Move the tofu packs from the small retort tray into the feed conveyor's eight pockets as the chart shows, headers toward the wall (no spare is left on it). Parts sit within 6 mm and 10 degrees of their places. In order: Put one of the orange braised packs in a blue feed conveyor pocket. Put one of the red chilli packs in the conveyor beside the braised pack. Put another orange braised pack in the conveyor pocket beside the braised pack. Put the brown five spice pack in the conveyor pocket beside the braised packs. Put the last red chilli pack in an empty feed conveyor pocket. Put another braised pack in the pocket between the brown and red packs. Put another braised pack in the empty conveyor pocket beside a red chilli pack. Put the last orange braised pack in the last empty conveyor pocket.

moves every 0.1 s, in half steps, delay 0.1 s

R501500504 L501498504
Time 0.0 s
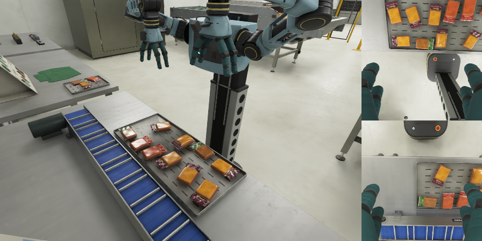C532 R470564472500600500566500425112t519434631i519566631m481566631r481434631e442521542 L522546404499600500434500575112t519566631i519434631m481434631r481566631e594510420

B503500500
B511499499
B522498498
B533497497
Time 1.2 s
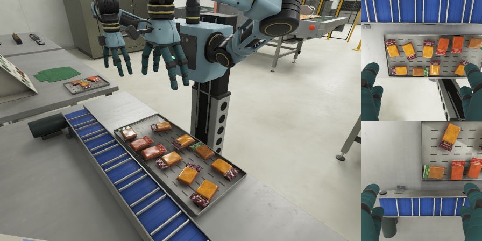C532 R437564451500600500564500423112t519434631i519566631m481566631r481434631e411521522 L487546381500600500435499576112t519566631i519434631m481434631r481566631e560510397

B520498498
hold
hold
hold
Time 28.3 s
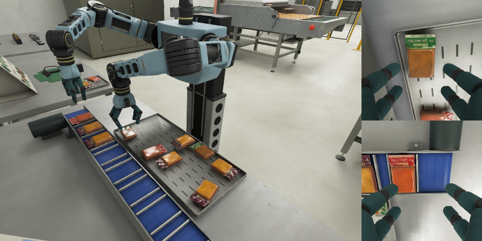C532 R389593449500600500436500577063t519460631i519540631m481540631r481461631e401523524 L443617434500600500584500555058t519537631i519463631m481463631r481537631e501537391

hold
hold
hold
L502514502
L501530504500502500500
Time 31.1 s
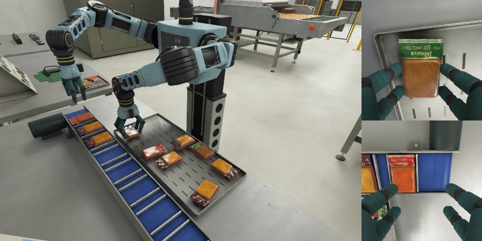C532 R389593449500600500436500577063t519460631i519540631m481540631r481461631e401523524 L444629435500600500583500555049t519532631i519467631m481467631r481532631e498543391

L502396489500452500500e525446493
L501388475500430500500
L500396459500416498500
L499422435500410498500
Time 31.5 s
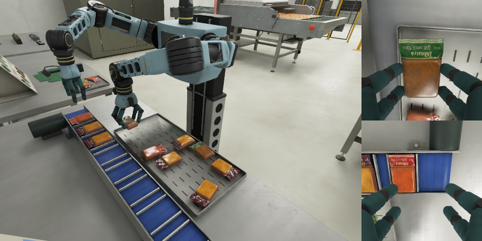C532 R389593449500600500436500577063t519460631i519540631m481540631r481461631e401523524 L444613433499600500569501572048t519531631i519468631m481468631r481532631e503535390

L499450413500408498500
L498476396500406500500e540492484
L499490390498406500500e534494487
L498498388498408500500
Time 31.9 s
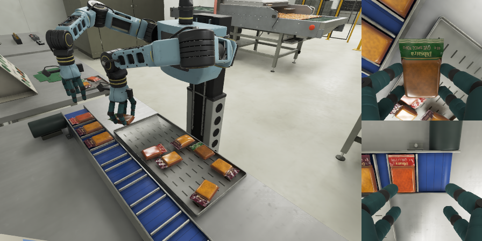C532 R389593449500600500436500577063t519460631i519540631m481540631r481461631e401523524 L443603420500600500522500598048t519531631i519468631m481468631r481532631e510531387

L499498390498410500500
L499500394498414500500
L499500402498420500500
L500504416498432498500
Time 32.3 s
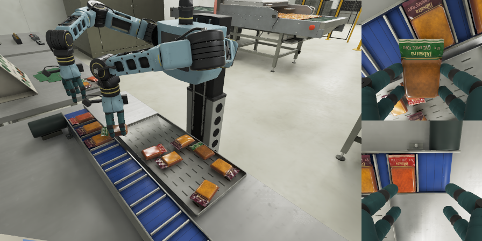C532 R389593449500600500436500577063t519460631i519540631m481540631r481461631e401523524 L442603403500600500474500597048t519531631i519468631m481468631r481532631e515531384

L501506433498446498500e498502500
L501508453498466500500
L500508469
L501508484
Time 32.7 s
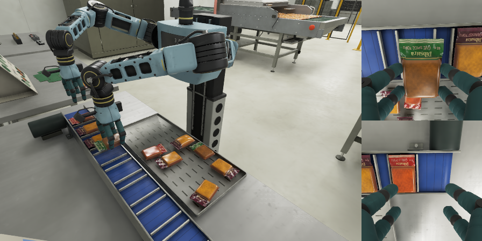C532 R389593449500600500436500577063t519460631i519540631m481540631r481461631e401523524 L441604388501600500437500578048t519531631i519468631m481468631r481532631e516532384

L501504494
L502500500498500500500
L500498502
hold
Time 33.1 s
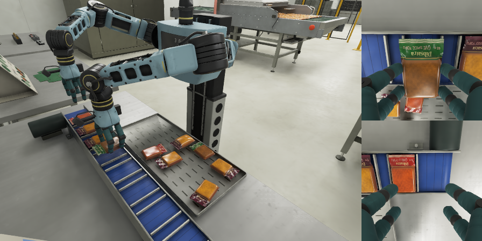C532 R389593449500600500436500577063t519460631i519540631m481540631r481461631e401523524 L441605386500600500436500577048t519531631i519468631m481468631r481532631e516533384

L500500502
L500510502
L499524504
L499532504
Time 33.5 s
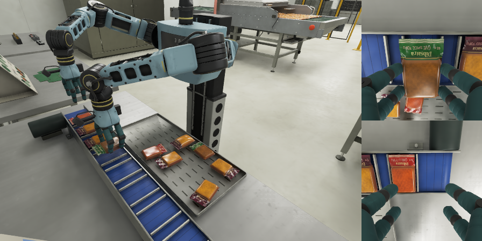C532 R389593449500600500436500577063t519460631i519540631m481540631r481461631e401523524 L441606386500600499436501577048t519531631i519468631m481468631r481532631e516533384

L501534504
L502526502
L502518502
hold
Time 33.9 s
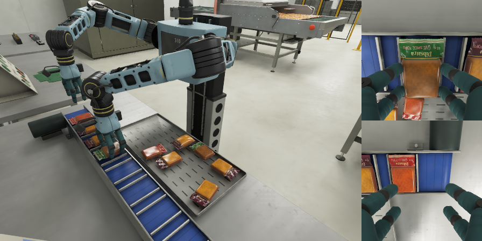C532 R389593449500600500436500577063t519460631i519540631m481540631r481461631e401523524 L441611386500600499436501577048t519531631i519468631m481468631r481532631e515535384

hold
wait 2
L502500502t500495499i500508499m500508499r500492499
Lt500501500i500501500m500501500r500501500
Lt500502500i500498500m500498500r500502500
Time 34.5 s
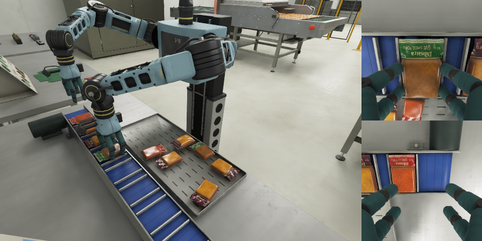C532 R389593449500600500436500577063t519460631i519540631m481540631r481461631e401523524 L441613386500600499436501577049t519532631i519467631m481468631r481532631e514536384

L500496502t500504500i500496500m500496500r500504500
L500486502i500496500m500496500
L503474504
L514456509500502500500t500502500i500499500
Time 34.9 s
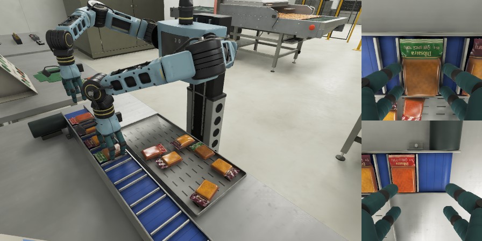C532 R389593449500600500436500577063t519460631i519540631m481540631r481461631e401523524 L441612386500600499436501577056t519536631i519464631m481464631r481536631e514536384

L530444519r500501500
L561450539500506500500e555472491
L591470557502510500500r500501500e577476489
L612490572502514500500
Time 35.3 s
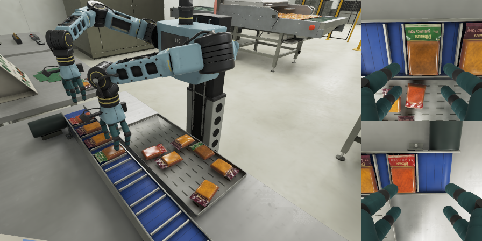C532 R389593449500600500436500577063t519460631i519540631m481540631r481461631e401523524 L447604390500600499437501578058t519537631i519463631m481463631r481537631e520532383

L617504575502514500500
L600532564502514498500
L575558550502514498500
L547574533502512498500
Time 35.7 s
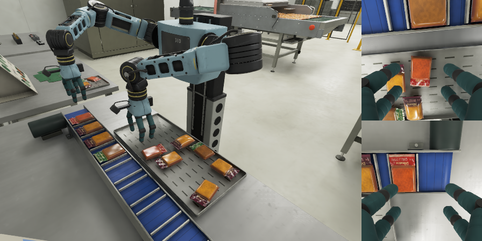C532 R389593449500600500436500577063t519460631i519540631m481540631r481461631e401523524 L465606401499600499444500583058t519537631i519463631m481463631r481537631e536531380

L526572519502508498500e495520497
L514556509e487512498
L507536505e491512498
L505518503e494506499
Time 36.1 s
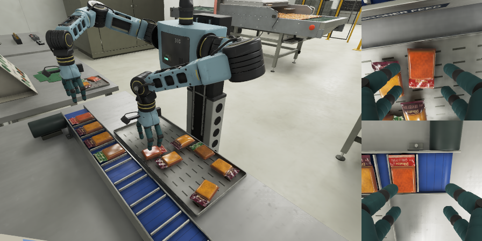C532 R389593449500600500436500577063t519460631i519540631m481540631r481461631e401524524 L470617404500600500448500585058t519537631i519463631m481463631r481537631e538535379

Le500506498
hold
hold
hold
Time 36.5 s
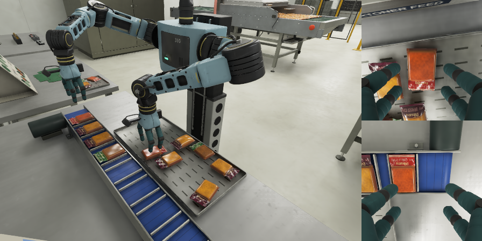C532 R389593449500600500436500577063t519460631i519540631m481540631r481461631e401523524 L470619404500600500448500585058t519537631i519463631m481463631r481537631e537536379

hold
hold
L499498504
hold
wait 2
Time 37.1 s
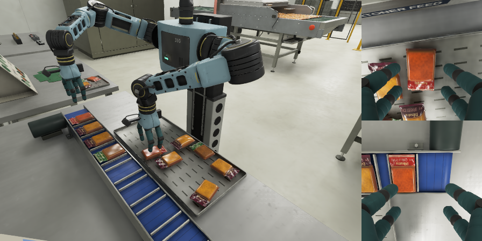C532 R389593449500600500436500577063t519460631i519540631m481540631r481461631e401523524 L470619404500600500448500585058t519537631i519463631m481463631r481537631e537536379

hold
L500518500
L500536498
L498548498
L500548500
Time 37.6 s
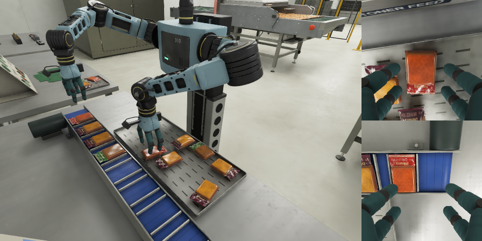C532 R389593449500600500436500577063t519460631i519540631m481540631r481461631e401523524 L470623404500600500448500585058t519537631i519463631m481463631r481537631e536537379

L500538502e489526498
L502526502e496526499
L502514502
hold
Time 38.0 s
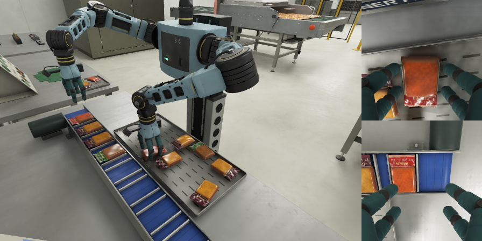C532 R389593449500600500436500577063t519460631i519540631m481540631r481461631e401524524 L470629404500600500448500585058t519537631i519463631m481463631r481537631e534541379

hold
hold
L500500502t500495500i500505500m500505500r500495500
hold
L500502502t500495500i500505500m500505500r500495500
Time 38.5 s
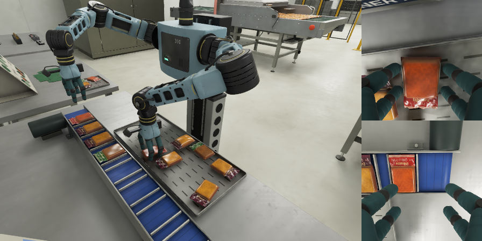C532 R389593449500600500436500577063t519460631i519540631m481540631r481461631e401524524 L470630404500600500448500585054t519535631i519465631m481465631r481535631e535542379

Lt500498500i500501500m500501500r500499500
Lt500496500i500507499m500507499r500494499
L500496502t500492499i500513498m500514498r500487498
L502476502t500489498i500518496m500518496r500483496
L502454502500504500500
L502428500500526500500r500484497
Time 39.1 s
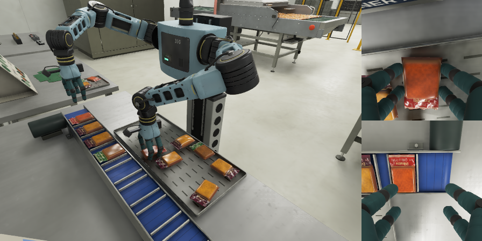C532 R389593449500600500436500577063t519460631i519540631m481540631r481461631e401524524 L470629404500600500448500585048t519532631i519468631m481468631r481532631e535542379

L502414498500552500500i500516497
L501412494502576500500
L502418489502592498500e517470505
L502426479500598498500
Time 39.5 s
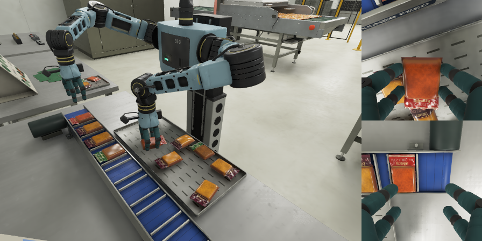C532 R389593449500600500436500577063t519460631i519540631m481540631r481461631e401524524 L470618403500600500464500593048t519532631i519468631m481468631r481532631e539538379

L502436469500600500500
L503452455500598500500
L505470442502598500500
L505484432500598498500
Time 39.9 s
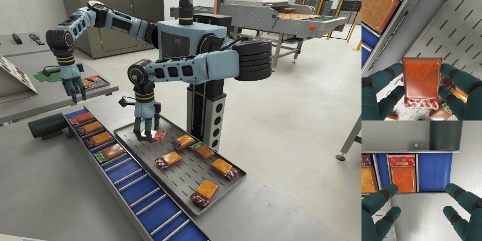C532 R389593449500600500436500577063t519460631i519540631m481540631r481461631e401524524 L470605398500600500527500596048t519532631i519468631m481468631r481532631e543535379

L506494429500600500500e510504500
L506498429500600500500e508500500
L506498429500600500500
L506498429498598500500
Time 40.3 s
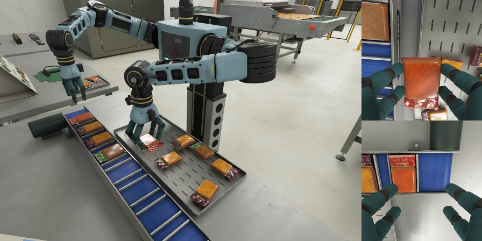C532 R389593449500600500436500577063t519460631i519540631m481540631r481461631e401523524 L470603386500600501576499565048t519532631i519468631m481468631r481532631e546536379

L506498427498598500500
L506498427498598500500
L506498427500600500500
L506498429500600500500e489504498
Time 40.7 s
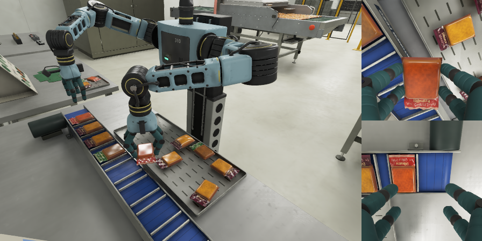C532 R389593449500600500436500577063t519460631i519540631m481540631r481461631e401523524 L471603373500600501599500512048t519532631i519468631m481468631r481532631e547538379

L505498432498598500500e487500498
L505500434498594500500e481498498
L504500438498586500500
L504502446498574500500
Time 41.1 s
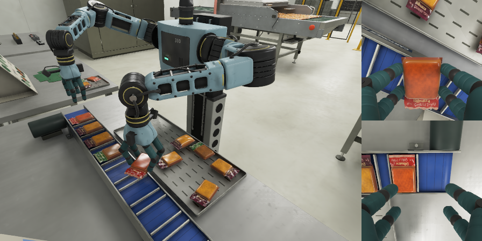C532 R389593449500600500436500577063t519460631i519540631m481540631r481461631e401523524 L471603360500600501589500455048t519532631i519468631m481468631r481532631e545538379

L504504456498558500500
L504508467498538500500
L504510477
L502506487
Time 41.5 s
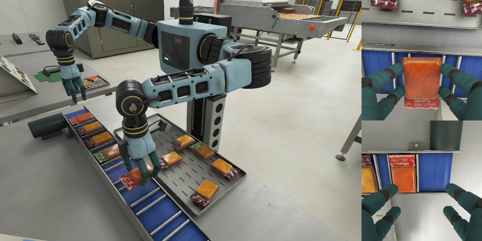C532 R389593449500600500436500577063t519460631i519540631m481540631r481461631e401523524 L472604351500600501566500425048t519532631i519468631m481468631r481532631e543539379

hold
hold
hold
hold
hold
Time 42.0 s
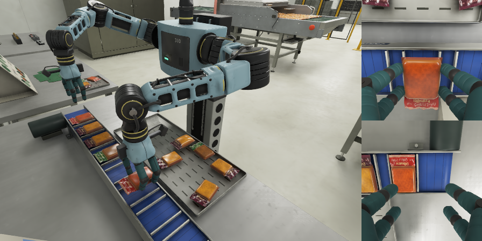C532 R389593449500600500436500577063t519460631i519540631m481540631r481461631e401523524 L472605350500600500565500424048t519532631i519468631m481468631r481532631e542540379

L500512502
L500524502
L500534502
L500534502
L501526504
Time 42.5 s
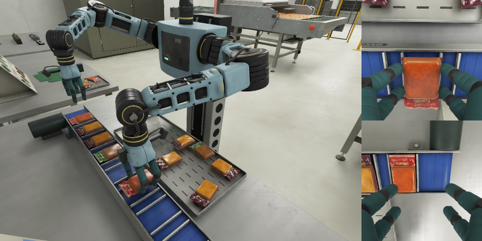C532 R389593449500600500436500577063t519460631i519540631m481540631r481461631e401523524 L472608349500600500565500424048t519532631i519468631m481468631r481532631e542541379

L501518504
hold
hold
hold
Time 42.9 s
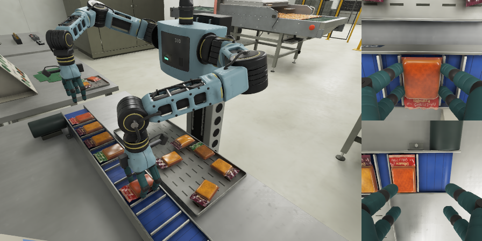C532 R389593449500600500436500577063t519460631i519540631m481540631r481461631e401523524 L472612349500600500565500424048t519532631i519468631m481468631r481532631e541542378

hold
L500500502t500495499i500508499m500508499r500492499
Lt500499500i500499500m500499500r500499500
L501500504500502500500t500502500i500498500m500498500r500502500
L501494504t500504500i500496500m500496500r500504500
L501484504t500506500i500495500m500495500r500506500
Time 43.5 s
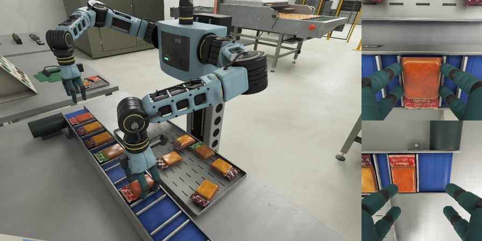C532 R389593449500600500436500577063t519460631i519540631m481540631r481461631e401523524 L472613349500600500565500424050t519532631i519466631m481466631r481533631e541542378

L503470505t500505500m500495500
L509452523m500497500
L518440548e532476506
L534452589500504500500
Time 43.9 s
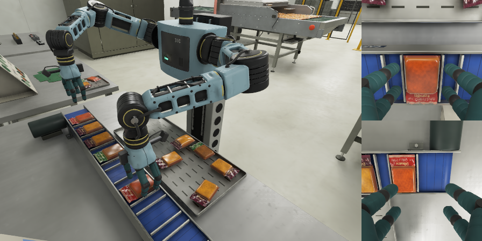C532 R389593449500600500436500577063t519460631i519540631m481540631r481461631e401523524 L472609350500600500564500423061t519539631i519462631m481462631r481538631e543541379

L549472625500506500500
L560494649502508500500
L561508655502508500500
L557532642502508498500
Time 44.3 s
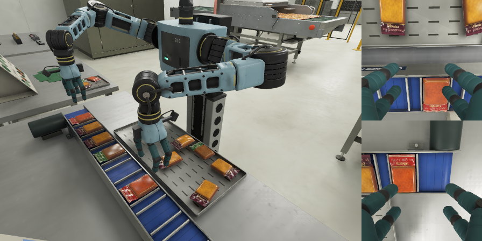C532 R389593449500600500436500577063t519460631i519540631m481540631r481461631e401523524 L479603368499600499562500421062t519539631i519461631m481461631r481539631e555540381

L547556623502508498500
L537568597
L527568572504504499500
L517554546
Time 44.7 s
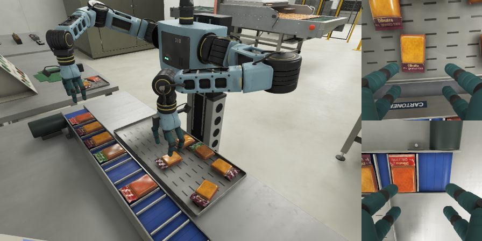C532 R389593449500600500436500577063t519460631i519540631m481540631r481461631e401523524 L488611389500600499558499419062t519539631i519461631m481461631r481539631e564545383

L509538525
L506520511502502500500
L503510505
hold
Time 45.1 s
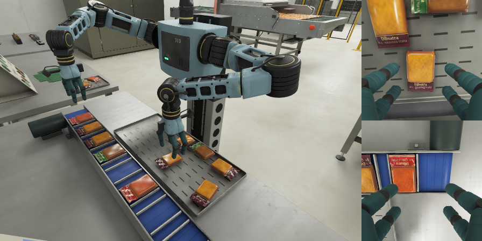C532 R389593449500600500436500577063t519460631i519540631m481540631r481461631e401523524 L491619395500600500558500418062t519539631i519461631m481461631r481539631e564547383

hold
L500498502
L500500502
L498516502e489496496
L496534503e480498494
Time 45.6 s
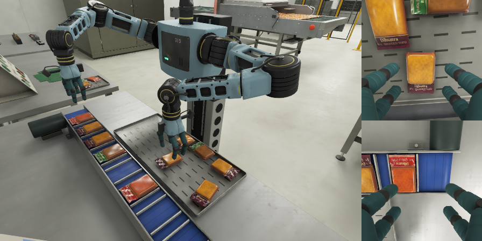C532 R389593449500600500436500577063t519460631i519540631m481540631r481461631e401523524 L491619395500600500557500418062t519539631i519461631m481461631r481539631e564547383

L496546503
L496546503
L500536502
L500526502
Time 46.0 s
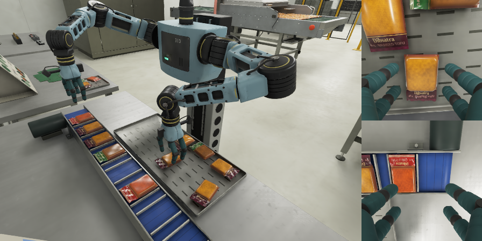C532 R389593449500600500436500577063t519460631i519540631m481540631r481461631e401523524 L490626395501600501557500418062t519539631i519461631m481461631r481539631e562547382

hold
hold
hold
hold
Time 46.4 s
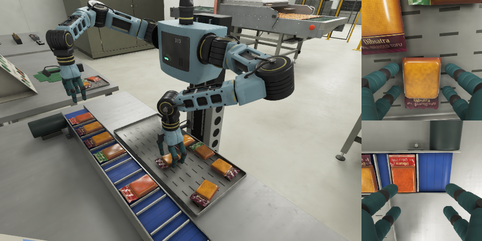C532 R389593449500600500436500577063t519460631i519540631m481540631r481461631e401523524 L490629395500600500557500418062t519539631i519461631m481461631r481539631e560548382

L500500502t500495500i500505500m500505500r500495500
hold
L500502502t500495500i500505500m500505500r500495500
Lt500495500i500505500m500505500r500495500
Lt500495500i500505500m500505500r500495500
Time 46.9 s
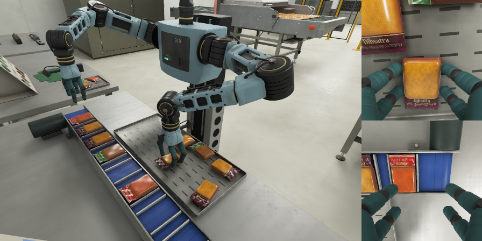C532 R389593449500600500436500577063t519460631i519540631m481540631r481461631e401523524 L490630395500600500557500418052t519534631i519466631m481466631r481534631e560548382

L500496502t500498500
L500478502t500494499i500510498m500510498r500490498
L500454502498498500500t500490498i500517497m500517497r500484497
L491418494t500489498i500517496m500517496r500483496
L478392484498496500500
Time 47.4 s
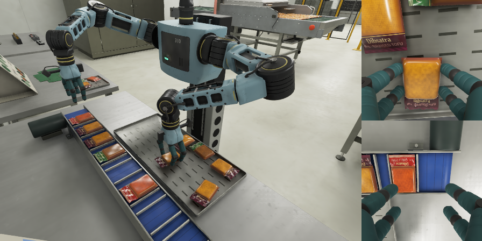C532 R389593449500600500436500577063t519460631i519540631m481540631r481461631e401523524 L490627395500600500557500418048t519532631i519468631m481468631r481532631e561547382

L456384464500494500500
L437392447500492500500i500516497e450456485
L415422429500492500500
L402454417500494500500
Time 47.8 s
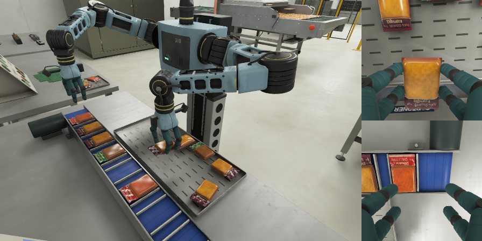C532 R389593449500600500436500577063t519460631i519540631m481540631r481461631e401523524 L484609390500600500560500420048t519532631i519468631m481468631r481532631e559543382

L397480414500494500500
L403492419498494500500
L417500433498494502500e411492495
L435506448e424496499
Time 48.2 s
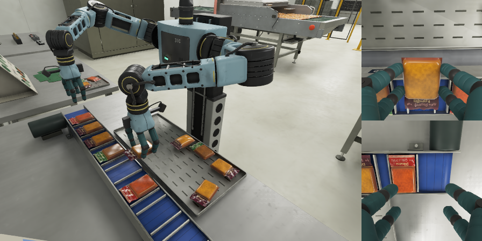C532 R389593449500600500436500577063t519460631i519540631m481540631r481461631e401523524 L467603376501600501563500422048t519532631i519468631m481468631r481532631e542538379

L456510464
L473510477496498503500
L487508488
hold
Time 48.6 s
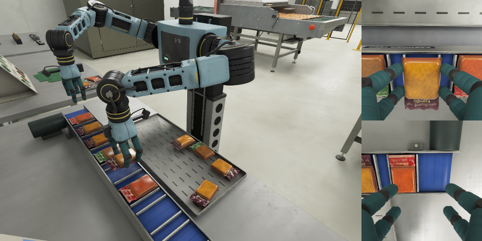C532 R389593449500600500436500577063t519460631i519540631m481540631r481461631e401523524 L457604368500600501564500424048t519532631i519468631m481468631r481532631e532538379

hold
hold
L503512504
L501526504500502500500
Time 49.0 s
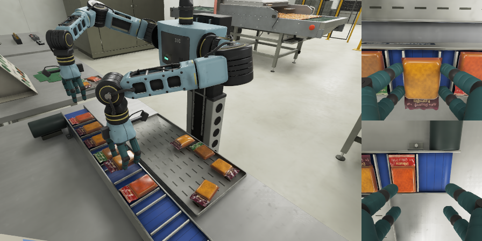C532 R389593449500600500436500577063t519460631i519540631m481540631r481461631e401523524 L456605368500600500565500424048t519532631i519468631m481468631r481532631e532538379

L501534504
L500534502
L502526502
L502518502
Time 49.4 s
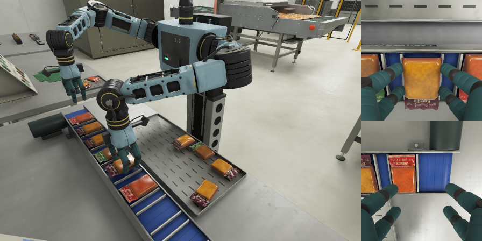C532 R389593449500600500436500577063t519460631i519540631m481540631r481461631e401523524 L456609368500600500564500423048t519532631i519468631m481468631r481532631e531540379

hold
hold
L501500504
hold
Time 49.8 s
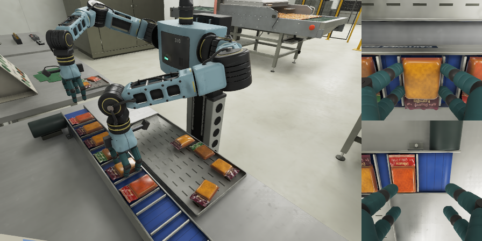C532 R389593449500600500436500577063t519460631i519540631m481540631r481461631e401523524 L456613368500600500564500423048t519532631i519468631m481468631r481532631e531541379

hold
Lt500492499i500512498m500512498r500488498
L500500502t500497500i500504500m500504500r500496500
Lt500501500i500499500m500499500r500501500
L502496502t500503500i500497500m500497500r500503500
L502484502t500504500i500496500m500496500r500504500
L505470503500498500500
L520452506500492500500
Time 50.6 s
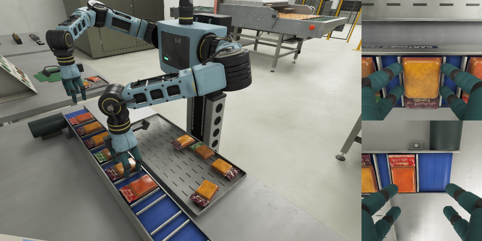C532 R389593449500600500436500577063t519460631i519540631m481540631r481461631e401523524 L456612368500600500564500423054t519535631i519465631m481465631r481535631e531541379

L539442513500482500500t500501500
L577450519500460498500m500499500e574482504
L609470527500438498500e602494508
L631490531500424498500e624510516
